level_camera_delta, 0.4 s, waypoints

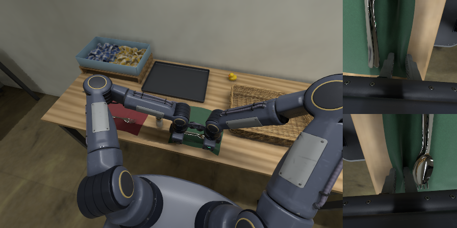R 169 701 302, 0 100 0, 26 0 96, 14. L 38 701 334, 0 100 0, -26 0 -96, 22. Base. Head 15 55. Camera 715, 0 82 57, 100 0 0

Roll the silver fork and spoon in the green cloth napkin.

R502502506500500500492 L501503506500500500490 B500500500 E501500
